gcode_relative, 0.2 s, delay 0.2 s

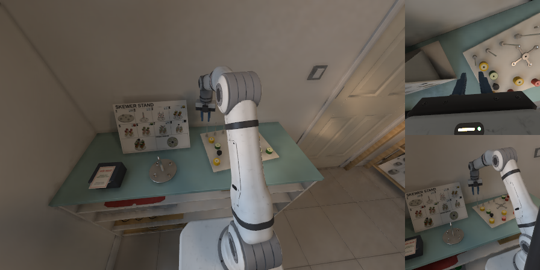R 669 65 171, 0 1 -100, -21 -98 -1, 28. Base. Camera 6 142 671, 72 -6 -69, -9 -100 0

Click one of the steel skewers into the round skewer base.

G91 G1 X0.6 Y-0.4 Z-4.9
